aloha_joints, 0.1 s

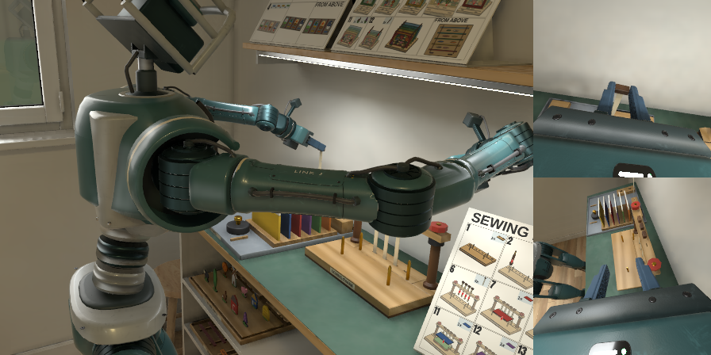R joints 90 43 -81 62 137 -84 -76, 563 -185 300, -7 79 -60, 99 10 1, 47. L joints 85 72 -91 102 37 -40 61, 615 403 242, 88 7 -48, 8 -100 -1, 25. Torso joints 446. Base. Camera -128 -950 615, 37 88 -30, 92 -38 2
[1.476, 1.258, -1.581, 1.773, 0.641, -0.699, 1.058, 0.23, 1.577, 0.750, -1.422, 1.078, 2.396, -1.473, -1.333, 0.43, 0.446, 0.000, 0.000, 0.000]

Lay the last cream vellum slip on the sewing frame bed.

[1.498, 1.240, -1.540, 1.894, 0.613, -0.846, 1.120, 0.00, 1.577, 0.750, -1.422, 1.078, 2.396, -1.473, -1.333, 0.43, 0.446, 0.000, 0.000, 0.000]
